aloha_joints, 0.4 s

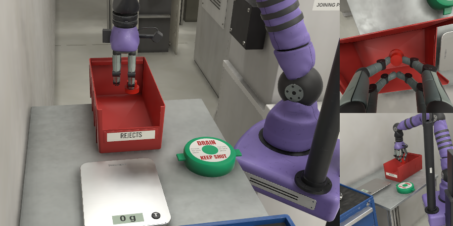R joints -2 22 47 95 -17 71 -73, 426 286 982, 0 0 -100, -59 81 0, 20, tips 18 -18 147, 18 19 146, -18 7 143, -18 -7 143. Torso joints 427. Camera -201 1101 1481, 44 -75 -50, -84 -54 6
[-0.040, 0.388, 0.823, 1.652, -0.299, 1.232, -1.274, 0.16, 0.018, -0.018, 0.147, 0.018, 0.019, 0.146, -0.018, 0.007, 0.143, -0.018, -0.007, 0.143, 0.427]

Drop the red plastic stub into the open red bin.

[-0.049, 0.414, 0.808, 1.711, -0.325, 1.153, -1.253, 0.06, 0.018, -0.017, 0.146, 0.018, 0.017, 0.146, -0.018, 0.006, 0.143, -0.018, -0.006, 0.143, 0.427]
